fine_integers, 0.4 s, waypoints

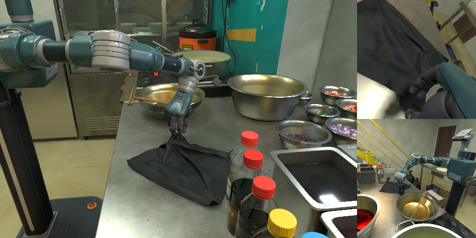R 575 -209 834, 0 1 -100, -59 -81 -1, 24, tips 15 27 124, 24 67 126, 6 66 126, -10 41 66, -22 40 59. Camera 474 -988 1253, 10 90 -43, 99 -12 0
57493,-20867,83439,-29801,9732,-11,2431,1459,2729,12442,2396,6678,12602,563,6642,12570,-983,4068,6587,-2176,3959,5903

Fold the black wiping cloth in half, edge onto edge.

57470,-21064,82439,-29548,10681,-7,4098,1501,1813,12431,2379,7490,12521,643,7471,12500,-984,4068,6564,-2160,3960,5907
